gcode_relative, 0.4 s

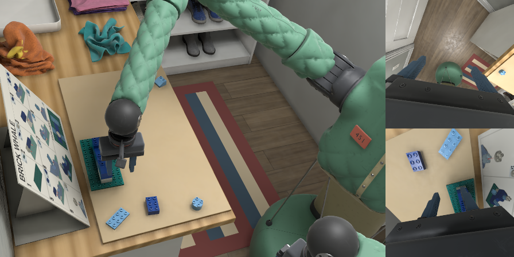R 774 -398 103, 1 0 -100, 92 -40 1, 50. L 719 151 241, 0 0 -100, 0 -100 0, 110. Camera 1238 228 1134, -52 -44 -73, -75 64 14

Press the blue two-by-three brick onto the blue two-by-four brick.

T1 G91 G1 X-29.5 Y87.1 Z-29.8 A-0.1 B0.1 C-3.1 S50.4
T2 G91 G1 X0.3 Y-0.1 Z-0.2
